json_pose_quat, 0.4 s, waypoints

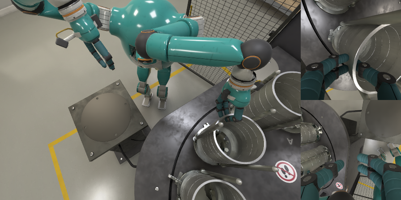R 422 -26 488, 21 31 -93, -52 -76 -37, 24, tips 0 -21 145, 12 20 147, -12 20 147. L 476 398 360, 33 15 -93, 83 43 36, 5, tips 0 11 146, 12 -12 146, -12 -11 146. Camera 668 199 853, -37 -15 -92, -23 97 -6
{"right": {"position": [0.422, -0.026, 0.488], "rotation": [0.182, -0.938, 0.291, -0.056], "gripper": 0.024, "thumb": [0.000, -0.021, 0.145], "index": [0.012, 0.020, 0.147], "middle": [-0.012, 0.020, 0.147]}, "left": {"position": [0.476, 0.398, 0.360], "rotation": [0.102, 0.511, 0.840, 0.152], "gripper": 0.005, "thumb": [0.000, 0.011, 0.146], "index": [0.012, -0.012, 0.146], "middle": [-0.012, -0.011, 0.146]}}

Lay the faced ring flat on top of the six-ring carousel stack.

{"right": {"position": [0.422, -0.025, 0.488], "index": [0.012, 0.020, 0.146]}, "left": {"position": [0.475, 0.398, 0.379], "rotation": [0.103, 0.511, 0.840, 0.153], "gripper": 0.030, "thumb": [0.000, 0.025, 0.145], "index": [0.012, -0.023, 0.146], "middle": [-0.012, -0.023, 0.146]}}
